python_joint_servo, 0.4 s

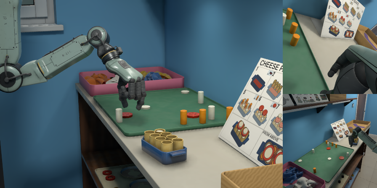R joints 38 -10 128 -24 -89 36, 345 -296 103, 0 -1 -100, 18 -98 1, 22, tips 20 28 148, 20 85 150, 8 52 89, -13 49 80. Torso joints 755. Base. Camera -686 -1455 501, 66 71 -23, 73 -68 -2
arm.servo_j([0.664, -0.173, 2.241, -0.421, -1.549, 0.622])
arm.gripper.move(0.022)
arm.move_thumb(0.020, 0.028, 0.148)
arm.move_index(0.020, 0.085, 0.150)
arm.move_middle(0.008, 0.052, 0.089)
arm.move_ring(-0.013, 0.049, 0.080)
torso.move(0.755)
base.move(0.000, 0.000, 0.000)

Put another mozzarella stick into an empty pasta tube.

arm.servo_j([0.374, -0.188, 2.257, -0.585, -1.727, 0.930])
arm.move_middle(0.008, 0.053, 0.089)
